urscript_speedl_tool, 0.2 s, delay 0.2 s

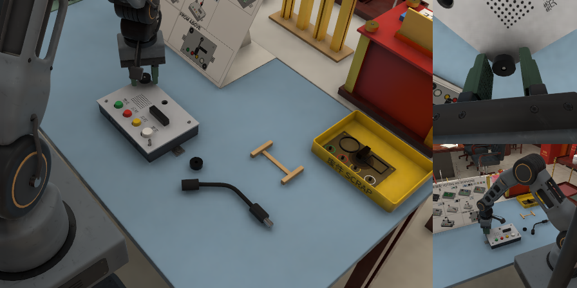R -132 732 840, 0 100 1, -98 0 -20, 36. Base. Camera 787, 3 75 66, 100 -4 0

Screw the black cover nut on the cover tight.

speedl(in_tool([0.000, 0.000, 0.000, -0.01, 0.00, -2.08]), a=5)
rq_move(157)
set_base([0.000, 0.000, 0.00])
